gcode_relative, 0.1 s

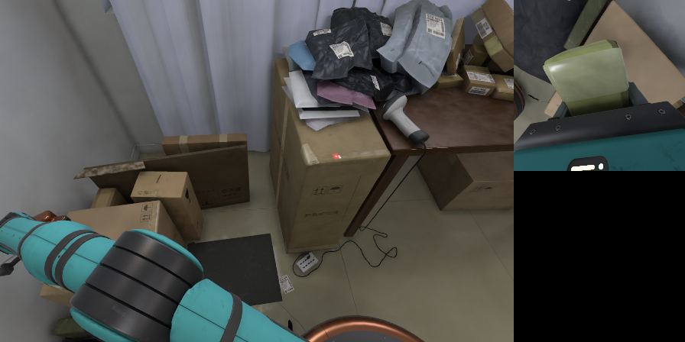R 481 873 523, 0 0 -100, 57 82 0, 70. Camera 181 295 1335, 61 -3 -79, -6 -100 -1

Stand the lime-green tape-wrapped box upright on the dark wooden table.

G91 G1 X1.5 Y-5.0 Z24.3 A0.0 B0.0 C0.5 S59.8
